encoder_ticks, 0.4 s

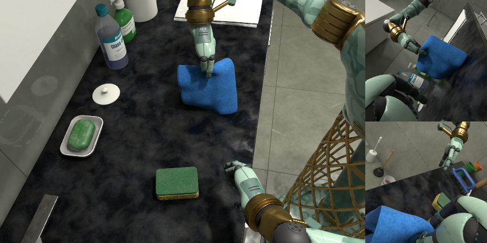R joints 118 94 82 104 -63 -86 -44, 316 -325 132, -3 -5 -100, 53 85 -6, 0, tips 12 42 104, 13 58 105, 5 39 53. L joints 81 19 100 66 -47 -57 -81, 441 -57 96, 11 -45 -89, 28 87 -41, 43, tips 13 -2 104, 13 -77 105, 6 -37 62. Torso joints 705. Camera 641 166 724, -26 -53 -81, -85 53 -7
3388,3117,2983,3228,1334,1070,1543,0,12,42,104,13,58,105,5,39,53,2965,2269,3191,2794,1517,1400,1129,43,13,-2,104,13,-77,105,6,-37,62,705

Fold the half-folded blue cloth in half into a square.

3344,3005,2924,3285,1277,1202,1657,0,13,50,101,14,49,104,5,38,53,2965,2269,3191,2795,1517,1400,1129,43,13,-2,104,13,-78,105,6,-37,62,705
